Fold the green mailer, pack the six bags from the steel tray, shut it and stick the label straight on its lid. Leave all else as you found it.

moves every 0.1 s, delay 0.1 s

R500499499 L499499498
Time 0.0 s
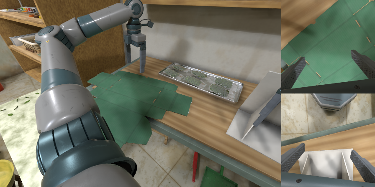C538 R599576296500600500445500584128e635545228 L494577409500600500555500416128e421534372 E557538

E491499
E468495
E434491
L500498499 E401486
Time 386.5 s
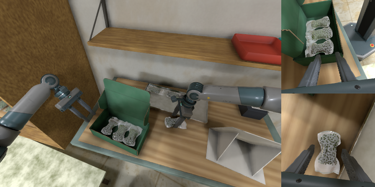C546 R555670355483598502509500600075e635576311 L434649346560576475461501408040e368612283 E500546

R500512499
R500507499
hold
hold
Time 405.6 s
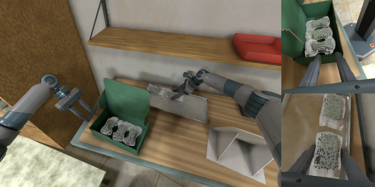C546 R564673413451585520537500593070e616589321 L434648346560576475461501408040e368612283 E500546

hold
R500500499500500500497
hold
R500500499500500500497
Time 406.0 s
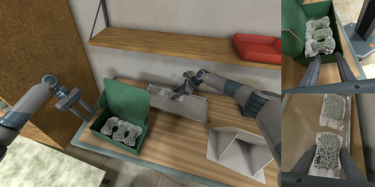C546 R564673413451585520537500593065e616589321 L434648346560576475461501408040e368612283 E500546

hold
R500500499500500500497
hold
R500500498500500500497
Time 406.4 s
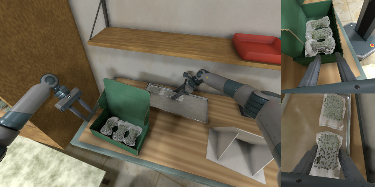C546 R564673413451585520537500593059e616589321 L434648346560576475461501408040e369612283 E500546

hold
R500500498500500500497
hold
R500500499500500500497
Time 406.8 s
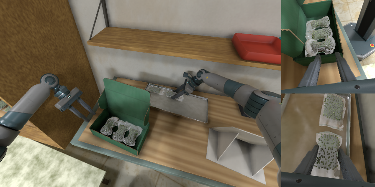C546 R564673413451585520537500593054e616589320 L434648346560576475461501408040e368612283 E500546

hold
R500500499500500500497
hold
R500500499500500500497
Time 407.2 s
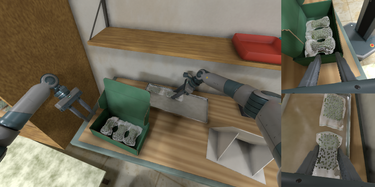C546 R564673413451585520537500593049e616589321 L434648346560576475461501408040e368612283 E500546

hold
R500500498500500500497
hold
R500500498500500500497
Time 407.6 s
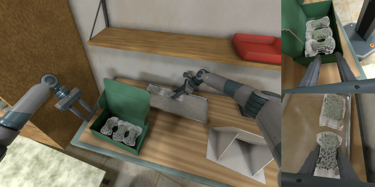C546 R564673413451585520537500593044e616589320 L434648346560576475461501408040e369612283 E500546

hold
R500500499500500499497
hold
R500500499500500500497
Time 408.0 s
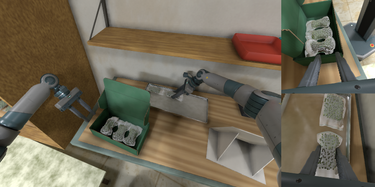C546 R564673413451585520537500593040e616589321 L434648346560576475461501408040e368612283 E500546

hold
R500500499501500500497
hold
R500500499500500500497
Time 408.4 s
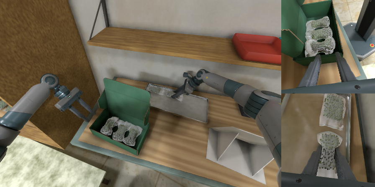C546 R564673413451585520537500593035e616589320 L434648346560576475461501408040e368612283 E500546

R500500499500500500500
R500500499500500500497
hold
R500500499500500500497
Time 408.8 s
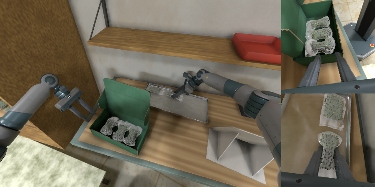C546 R564673413451585520537500593031e616589321 L434648346560576475461501408040e369612283 E500546

hold
R500500499500500500497
hold
R500500499500500500497
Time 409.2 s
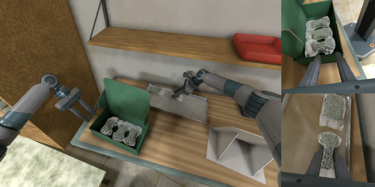C546 R564673413451585520537500593026e616589321 L434648346560576475461501408040e369612283 E500546

hold
R500500499500500500497
hold
R500500498500500500497
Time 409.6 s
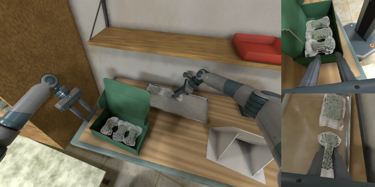C546 R564673413451585520537500593022e616589321 L434648346560576475461501408040e369612283 E500546

hold
R500500498500500500497
hold
hold
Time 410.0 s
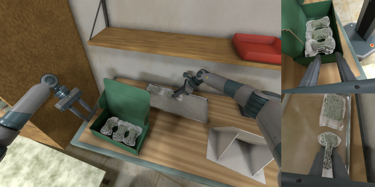C546 R564673413451585520537500593019e616589320 L434648346560576475461501408040e368612283 E500546

R500500499500500500497
hold
hold
R500500499500500500497
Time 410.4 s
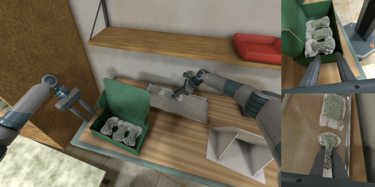C546 R564673413451585520537500593017e616589321 L434648346560576475461501408040e368612283 E500546

hold
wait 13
R500495498
R500488496
R500477492501499499500
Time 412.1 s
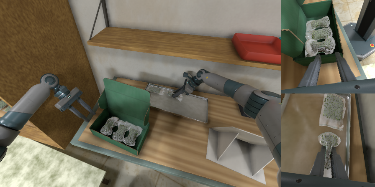C546 R564673413451585520537500593015e616589321 L434648346560576475461501408040e369612283 E500546

R499470486
R495472475501498497500
R491479465500497497500
R487486458500496496500e525483487
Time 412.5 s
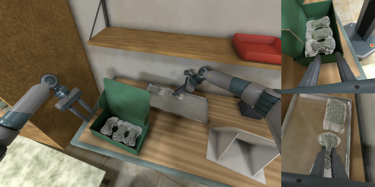C546 R564666409452585520536498593015e623584318 L434648346560576475461501408040e368612282 E500546

R486490455500495496500
R485489452501495495500
R485488449501494495500
R484486446501494495500
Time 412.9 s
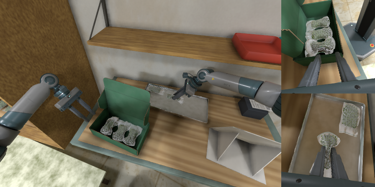C546 R558661393457588519531495595015e634576311 L434648346560576475461501408040e368612283 E500546

R483486444500494494500
R481486442500493494500
R480486441500492493500
R481486439500490492500e506488496
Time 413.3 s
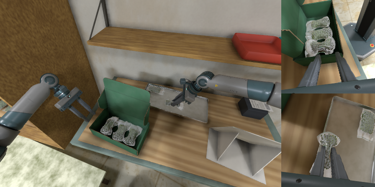C546 R553656375462591517524492597015e639572307 L434648346560576475461501408040e368612283 E500546

R481485439500488491500e502487501
R480485439500484490500e497487506
R480486439500482489500e492489511
R479485443500480488500e486489517
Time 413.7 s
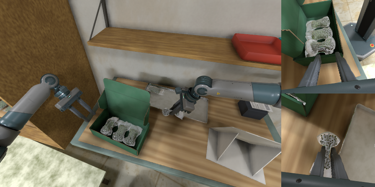C546 R546652355469594513509489599015e640569308 L434649346560576475461501408040e368612283 E500546

R479486446500479488500e480490522
R479485448500479488500e474490526
R478486448499479488500e470490529
R476487451500479489500e463491532
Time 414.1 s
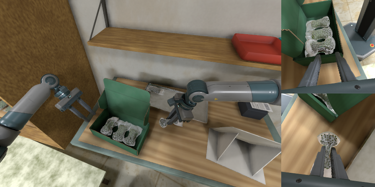C546 R540648339479597508487489598015e635566313 L434648346560576475461501408040e369612283 E500546

R472489454500478489500
R467490459501478490500
R462490463501477491500
R456491468501477492500
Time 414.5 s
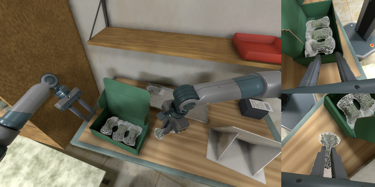C546 R530643322490599505459491591015e616562327 L434648346559576475461501408040e368612283 E500546

R452493472502477493500
R448496476502477494500
R446498480503477495500e420496525
R445499488503477495500e420493519
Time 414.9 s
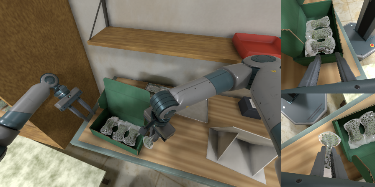C546 R516642314497600506438493578015e597562336 L434648346560576475461501408040e369612283 E500546

R445498498505478495500
R448499514506479494500
R453500528507481494500
R459503537507483495500
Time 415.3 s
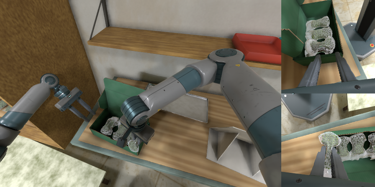C546 R495642314502599511418495557015e567558342 L434648346560576475461501408040e369612283 E500546

R465508540507485495500
R476520537506489496500
R486531531505492497500
R496538523503496498500
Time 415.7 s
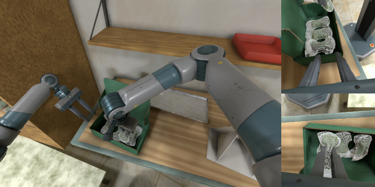C546 R485645325506598518410497544014e558557342 L434648346560576475461501408040e369612283 E500546

R502540516502498498500
R504539511
R505537508501500499500
R504530505500500499500
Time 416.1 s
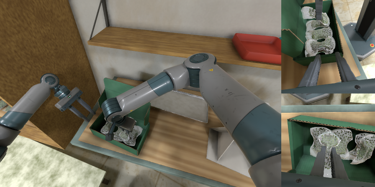C546 R484659332508597521409499540014e555567341 L434648346560576475461501408040e369612283 E500546

R503521504
R502512501
R501505500501500500540
R501501499
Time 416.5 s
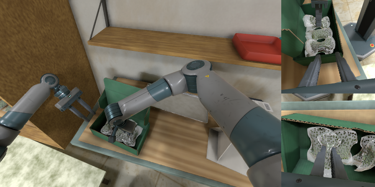C546 R485666334509597520409500541014e555570340 L434648346560576475461501408040e369612283 E500546

hold
R501499499
hold
hold
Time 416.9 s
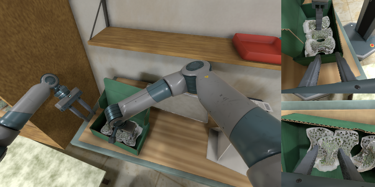C546 R485667334509597521409500540054e555571340 L434648346560576475461501408040e369612283 E500546

hold
hold
hold
hold
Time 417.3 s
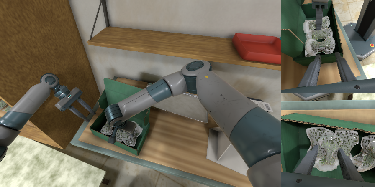C546 R484667334509597521409500541054e555571340 L434648346560576475461501408040e369612283 E500546

hold
hold
hold
R501492496
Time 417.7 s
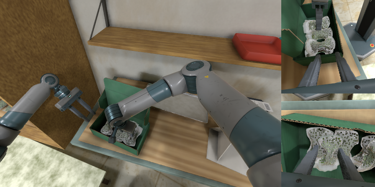C546 R485667334509597521409500541054e555571340 L434648346560576475461501408040e369612283 E500546

R500484493
R499471489499500501500
R499461485
R502454480499502502500
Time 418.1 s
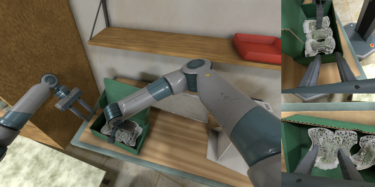C546 R484663332509597521409500541054e555568340 L434648346560576475461501408040e369612283 E500546

R507454475498504503505
R520464469496509505500
R534476466494513507500e540492501
R545487466493517508500
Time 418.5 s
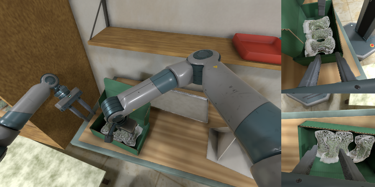C546 R488647324506598518411497546059e562560342 L435648346560576475461501408040e369612283 E500546

R550493469493520509504
R552496478494522508500
R552499488494523508504
R552501501495523507500
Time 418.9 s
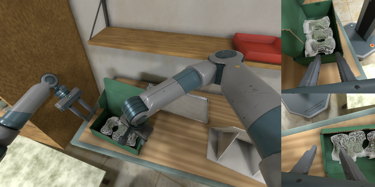C546 R503644315499599510425492565067e584562340 L434648346560576475461501408040e369612283 E500546

R552502510496523507504
R551501517496523506500
R549500522497523507504e572499467
R544501528497523507500
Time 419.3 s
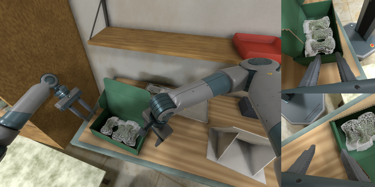C546 R520645318493600506446491583075e609564331 L434648346560576475461501408040e369612283 E500546

R539504532498522508500
R532507537498522510500
R525508541498522511503
R519508546499522512500
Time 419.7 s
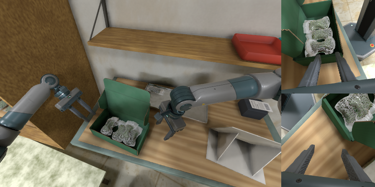C546 R531647328486599506467490594075e624566322 L434649346560576475461501408040e369612283 E500546

R514508550499521512500
R511509552500521513500e517509483
R510510553500521513504
R509510554500520513500
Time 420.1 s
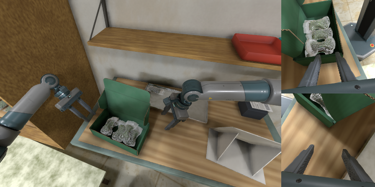C546 R536650344474596509492489599078e633569314 L434649346560576475461501408040e369612283 E500546

R507510556500519512500
R505511559500516511500
R502510562500514510500
R498510562500511508500e481512514
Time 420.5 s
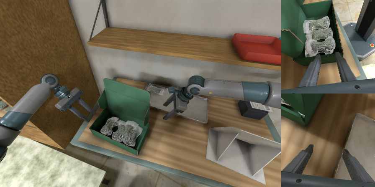C546 R539655366462591515518491598082e634574312 L434648346560577475461501408040e368612283 E500546

R494509561500508507500e475511519
R492509557500506506500e470511521
R491509554500504505500
R491508551501504504500
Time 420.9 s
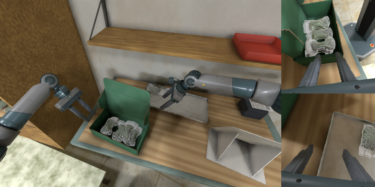C546 R537658386456588518528495596082e626577318 L434648346560576475461501408040e369612283 E500546

R491508549501503504500
R492507546501503504500
R492507542500503503500
R492506539500503503500
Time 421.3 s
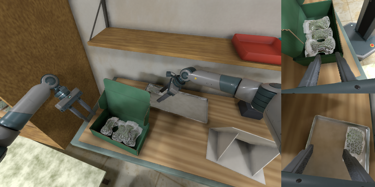C546 R535661403453586519532496595082e615582324 L434649346560576475461501408040e369612282 E500546

R492505536500502503500
R493505534500502503500
R494505532500502502500
R495504530500503502500
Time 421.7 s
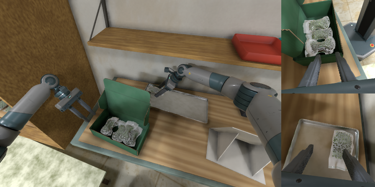C546 R533664415450584519534499594082e602586329 L434649346560576475461501408040e369612282 E500546

R495504528
R496508524501502502500
R495513519
R496518512
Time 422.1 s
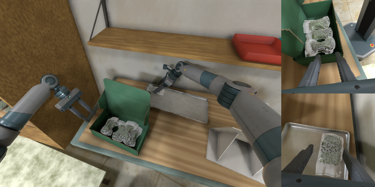C546 R531665424449584520536500593082e592587332 L434649346560576475461501408040e369612282 E500546

R496520505500501500500
R498518500
R499513497
R500513496
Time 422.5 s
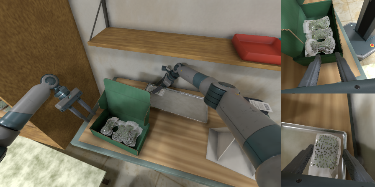C546 R530670428448583521537499593082e582590334 L434649346560576475461501408040e369612283 E500546

hold
hold
hold
R500499497501500500497
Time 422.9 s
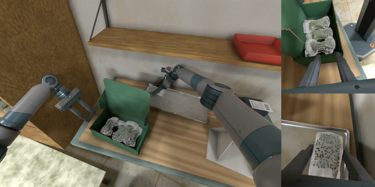C546 R530674428448583521537500593082e578591333 L434649346560576475461501408040e369612282 E500546

R500499497501500500496
hold
R501500497500500500497
hold
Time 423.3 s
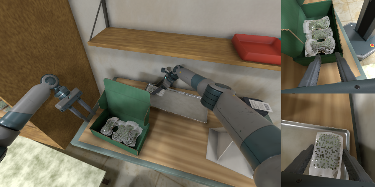C546 R529674428448583521537500593076e579591333 L434649346560576475461501408040e369612283 E500546

R501500497500500500497
hold
R501500498500500500497
hold
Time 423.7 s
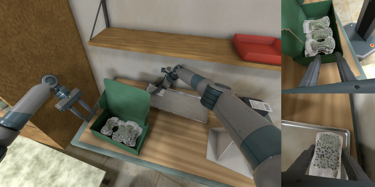C546 R529674427448583521537500593070e579591333 L434649346560576475461501408040e369612283 E500546

R501500498500500500497
hold
R501500497500500500497
hold
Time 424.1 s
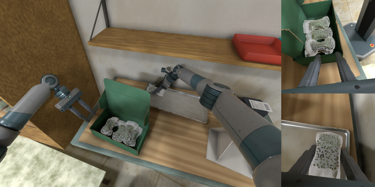C546 R530674428448583521537500593067e578591334 L434649346560576475461501408040e369612283 E500546

R501500496500500500497
hold
R501500497500500499497
hold
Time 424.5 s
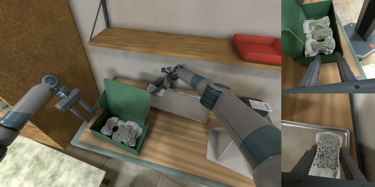C546 R530674428448583521537500593062e579591333 L434649346560576475461501408040e369612283 E500546

R501500497500500500497
hold
R501499497501500500497
hold
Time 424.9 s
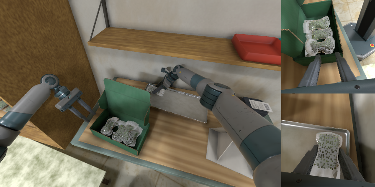C546 R530674428448583521537500593057e579591334 L434649346560576475461501408040e369612283 E500546

R501500497500500500497
hold
R501500498500500500497
hold
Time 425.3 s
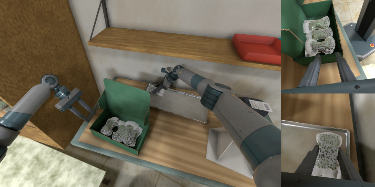C546 R529674428448583521537500593049e579591333 L434649346560576475461501408040e369612283 E500546

R501500497500500499497
hold
R501500498500500500497
hold
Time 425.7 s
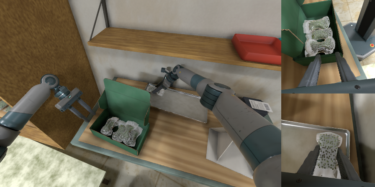C546 R529674428448583521537500593047e579591334 L434649346560576475461501408040e369612283 E500546

R501499498501500500497
hold
R501500497500500500497
hold
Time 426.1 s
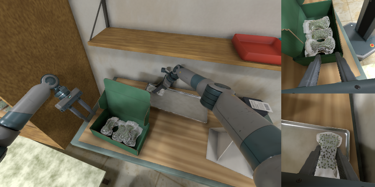C546 R530674428448583521537500593042e579591333 L434649346560576475461501408040e369612283 E500546

R501500497500500500497
hold
R501500497500500500497
hold
